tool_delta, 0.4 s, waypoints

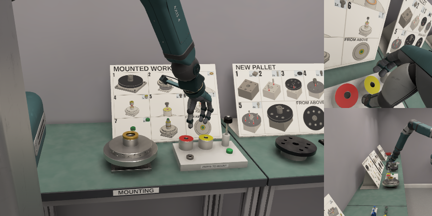R 126 361 852, -6 100 7, 72 0 70, 49, tips 15 17 124, 24 80 125, 6 82 125. Camera 483, 1 35 94, 100 -3 0

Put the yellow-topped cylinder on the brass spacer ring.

R478535515500497500508t500494500i500502500m499502500
